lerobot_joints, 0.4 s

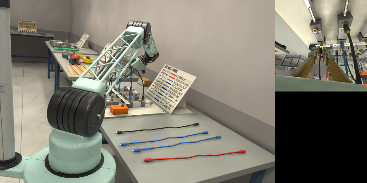R joints 15 63 51 40 87 58, 1010 -31 109, -10 69 -72, -99 -14 0, 13. Torso joints 19. Base. Camera -617 -176 534, 96 -1 -29, 3 -99 13
{"j1.pos": 14.6, "j2.pos": 63.0, "j3.pos": 51.1, "j4.pos": 40.2, "j5.pos": 87.4, "j6.pos": 57.8, "grip.pos": 8, "t1.pos": 18.9, "forward.pos": 0.0, "left.pos": 0.0, "turn_left.pos": 0.0}

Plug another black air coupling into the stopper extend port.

{"j1.pos": 14.8, "j2.pos": 63.5, "j3.pos": 51.4, "j4.pos": 40.7, "j5.pos": 86.8, "j6.pos": 56.9, "grip.pos": 0, "t1.pos": 18.9, "forward.pos": 0.1, "left.pos": 0.0, "turn_left.pos": 0.0}
